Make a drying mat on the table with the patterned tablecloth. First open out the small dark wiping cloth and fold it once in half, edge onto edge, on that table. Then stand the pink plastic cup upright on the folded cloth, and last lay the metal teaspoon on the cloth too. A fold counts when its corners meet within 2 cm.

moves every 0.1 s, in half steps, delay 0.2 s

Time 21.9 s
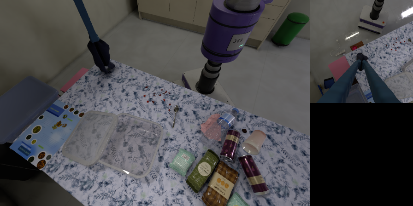C558 R413616430500600500546500411003e512474454

hold
hold
hold
hold
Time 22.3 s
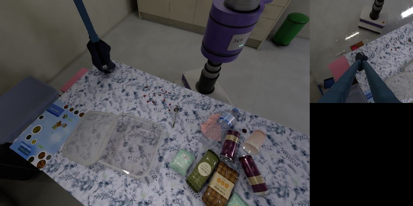C558 R413617430500600500546500411003e512475454

hold
hold
hold
hold
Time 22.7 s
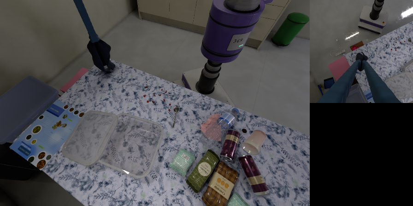C558 R413617430500600500546500411003e512475454

hold
hold
hold
hold
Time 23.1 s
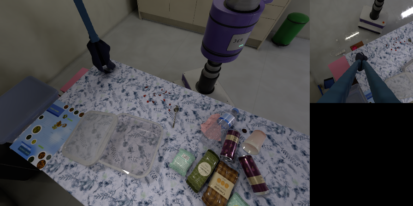C558 R413617430500600500546500411003e512475454

hold
hold
hold
hold
